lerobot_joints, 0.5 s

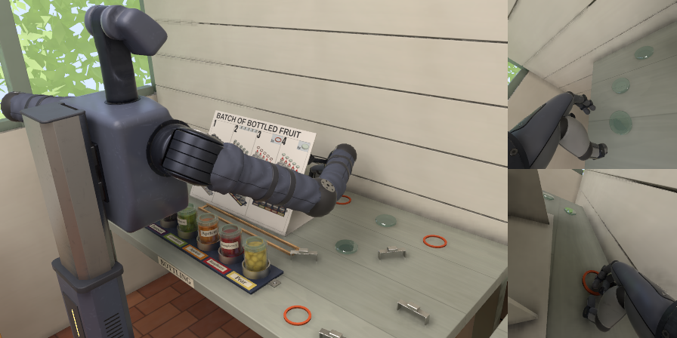R joints 56 21 -54 58 88 -61 -38, 637 -69 -4, -12 20 -97, 51 85 11, 5, tips 18 32 105, 18 62 107, 6 43 74, -9 41 66, -22 39 59. L joints 87 109 -101 131 49 -57 61, 369 471 92, 0 0 -100, -91 -42 0, 67, tips 15 -6 124, 24 -87 125, 7 -87 125, -10 -40 66, -21 -39 60. Torso joints 690. Base. Camera -445 -961 700, 62 68 -40, 72 -69 -6
{"right_j1.pos": 56.2, "right_j2.pos": 21.1, "right_j3.pos": -54.5, "right_j4.pos": 57.7, "right_j5.pos": 87.7, "right_j6.pos": -60.5, "right_j7.pos": -38.3, "right_grip.pos": 6, "right_thumb_x.pos": 17.9, "right_thumb_y.pos": 32.2, "right_thumb_z.pos": 105.3, "right_index_x.pos": 17.9, "right_index_y.pos": 61.9, "right_index_z.pos": 107.4, "right_middle_x.pos": 6.2, "right_middle_y.pos": 43.4, "right_middle_z.pos": 74.0, "right_ring_x.pos": -9.5, "right_ring_y.pos": 40.6, "right_ring_z.pos": 65.9, "right_little_x.pos": -21.5, "right_little_y.pos": 38.7, "right_little_z.pos": 59.2, "left_j1.pos": 86.7, "left_j2.pos": 108.6, "left_j3.pos": -101.2, "left_j4.pos": 131.4, "left_j5.pos": 48.8, "left_j6.pos": -56.6, "left_j7.pos": 61.3, "left_grip.pos": 69, "left_thumb_x.pos": 15.2, "left_thumb_y.pos": -5.8, "left_thumb_z.pos": 124.4, "left_index_x.pos": 24.1, "left_index_y.pos": -87.5, "left_index_z.pos": 125.4, "left_middle_x.pos": 6.5, "left_middle_y.pos": -87.3, "left_middle_z.pos": 125.5, "left_ring_x.pos": -9.9, "left_ring_y.pos": -40.3, "left_ring_z.pos": 65.8, "left_little_x.pos": -21.4, "left_little_y.pos": -38.6, "left_little_z.pos": 60.1, "t1.pos": 690.1, "forward.pos": 0.0, "left.pos": 0.0, "turn_left.pos": 0.0}

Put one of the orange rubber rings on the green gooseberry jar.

{"right_j1.pos": 56.0, "right_j2.pos": 20.8, "right_j3.pos": -54.5, "right_j4.pos": 57.3, "right_j5.pos": 87.7, "right_j6.pos": -60.3, "right_j7.pos": -38.7, "right_grip.pos": 0, "right_thumb_x.pos": 17.4, "right_thumb_y.pos": 35.7, "right_thumb_z.pos": 106.3, "right_index_x.pos": 19.2, "right_index_y.pos": 53.9, "right_index_z.pos": 107.6, "right_middle_x.pos": 6.9, "right_middle_y.pos": 43.5, "right_middle_z.pos": 74.3, "right_ring_x.pos": -9.5, "right_ring_y.pos": 40.6, "right_ring_z.pos": 65.9, "right_little_x.pos": -21.4, "right_little_y.pos": 38.6, "right_little_z.pos": 59.2, "left_j1.pos": 86.7, "left_j2.pos": 108.5, "left_j3.pos": -101.1, "left_j4.pos": 131.2, "left_j5.pos": 48.9, "left_j6.pos": -56.6, "left_j7.pos": 61.3, "left_grip.pos": 70, "left_thumb_x.pos": 15.3, "left_thumb_y.pos": -5.8, "left_thumb_z.pos": 124.4, "left_index_x.pos": 24.0, "left_index_y.pos": -87.6, "left_index_z.pos": 125.4, "left_middle_x.pos": 6.5, "left_middle_y.pos": -87.3, "left_middle_z.pos": 125.4, "left_ring_x.pos": -9.9, "left_ring_y.pos": -40.3, "left_ring_z.pos": 65.8, "left_little_x.pos": -21.2, "left_little_y.pos": -38.6, "left_little_z.pos": 60.1, "t1.pos": 689.8, "forward.pos": 0.1, "left.pos": 0.0, "turn_left.pos": 0.0}
